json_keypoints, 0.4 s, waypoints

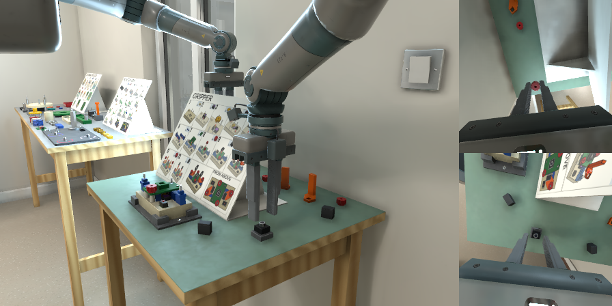R 446 -271 60, -1 0 -100, 100 4 -1, 40. L 663 199 160, 0 0 -100, -100 4 0, 23. Base. Camera -1 -801 367, 55 80 -25, 83 -56 0
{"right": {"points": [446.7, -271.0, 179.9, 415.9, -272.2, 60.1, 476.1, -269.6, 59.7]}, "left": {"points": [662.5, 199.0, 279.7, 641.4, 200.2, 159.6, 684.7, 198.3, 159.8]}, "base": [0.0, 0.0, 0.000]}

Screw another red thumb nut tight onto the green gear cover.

{"right": {"points": [446.5, -270.8, 179.9, 415.9, -272.0, 60.0, 476.1, -269.5, 59.8]}, "left": {"points": [605.1, 159.5, 424.3, 587.9, 152.7, 304.3, 622.1, 166.9, 304.3]}, "base": [0.1, -0.1, 0.000]}
